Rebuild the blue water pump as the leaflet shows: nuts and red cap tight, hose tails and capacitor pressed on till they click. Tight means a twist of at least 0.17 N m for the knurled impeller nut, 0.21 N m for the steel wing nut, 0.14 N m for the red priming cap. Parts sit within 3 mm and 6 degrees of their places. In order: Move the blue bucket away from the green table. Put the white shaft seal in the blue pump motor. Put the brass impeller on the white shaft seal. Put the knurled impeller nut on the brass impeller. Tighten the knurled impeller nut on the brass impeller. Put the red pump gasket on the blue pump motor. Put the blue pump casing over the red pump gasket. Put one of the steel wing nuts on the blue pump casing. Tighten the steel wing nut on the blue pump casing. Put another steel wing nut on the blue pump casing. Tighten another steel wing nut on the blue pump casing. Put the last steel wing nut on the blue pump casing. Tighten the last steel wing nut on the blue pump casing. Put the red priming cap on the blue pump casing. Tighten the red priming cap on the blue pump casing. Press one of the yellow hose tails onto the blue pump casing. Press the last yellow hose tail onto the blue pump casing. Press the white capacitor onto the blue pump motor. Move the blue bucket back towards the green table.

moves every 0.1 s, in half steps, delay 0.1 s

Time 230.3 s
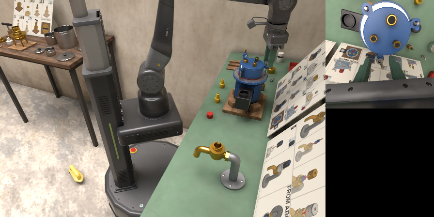C538 R596619469500600500488500599039e509534488

R498500499500388500500
R498500499500388500500
R497498501500386500500
R497498501500386500500
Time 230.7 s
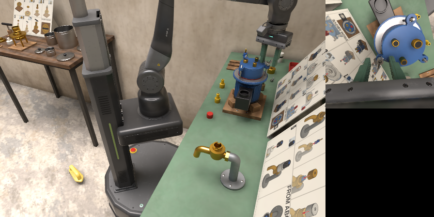C538 R596619469500600500418500557039e509534488

R498500499500388500500
R500500500500388500500
R500498500500386500500
R498498499500386500500
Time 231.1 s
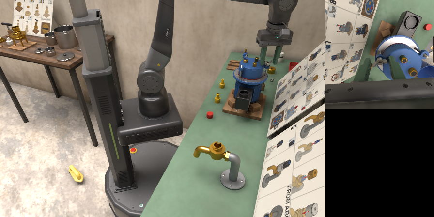C538 R596619469499600500403499476039e510534488

R497500501501388498500
R499500502501388498500
R497498501500386500500
R497498501500394500467
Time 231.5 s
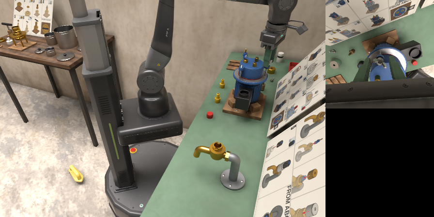C538 R596619469500600500454500411039e509534488

R497498501500434500500
hold
hold
hold
